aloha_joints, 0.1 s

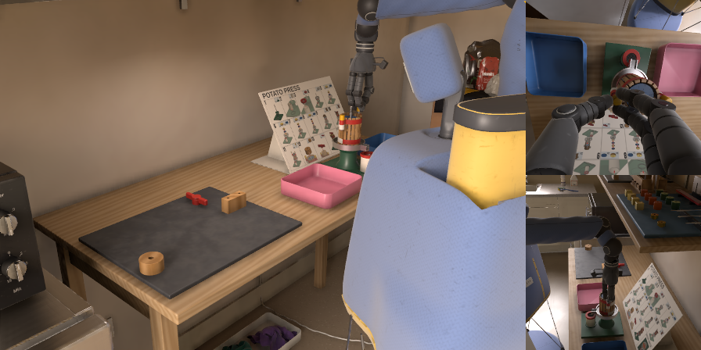R joints 151 29 -132 104 -72 51 39, 682 -197 227, -5 4 -100, -42 91 6, 0, tips 0 -12 177, 15 13 178, -15 9 178. Torso joints 396. Base. Camera -750 775 645, 85 -36 -37, -39 -92 0
[2.635, 0.505, -2.299, 1.816, -1.257, 0.891, 0.678, 0.00, 0.000, -0.012, 0.177, 0.015, 0.013, 0.178, -0.015, 0.009, 0.178, 0.396, 0.000, 0.000, 0.000]

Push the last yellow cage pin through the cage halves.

[2.632, 0.510, -2.296, 1.823, -1.254, 0.885, 0.684, 0.00, 0.000, -0.008, 0.175, 0.015, 0.010, 0.177, -0.015, 0.006, 0.177, 0.396, 0.000, 0.000, 0.000]
